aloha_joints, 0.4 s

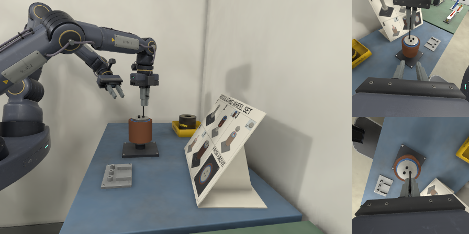R joints -27 60 16 45 -30 88 97, 562 71 213, 0 1 -100, 84 55 0, 4. L joints -8 8 -33 115 51 52 65, 445 222 223, 45 -65 -61, -82 -57 0, 30. Torso joints 512. Base. Camera 520 -819 363, 19 96 -23, 98 -19 4
[-0.146, 0.146, -0.577, 2.016, 0.883, 0.912, 1.134, 0.27, -0.466, 1.054, 0.281, 0.789, -0.519, 1.542, 1.701, 0.04, 0.512, 0.000, 0.000, 0.000]

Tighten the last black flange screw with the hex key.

[-0.147, 0.145, -0.577, 2.015, 0.882, 0.912, 1.136, 0.27, -0.499, 1.030, 0.191, 0.823, -0.446, 1.515, 2.319, 0.00, 0.512, 0.000, 0.000, 0.000]
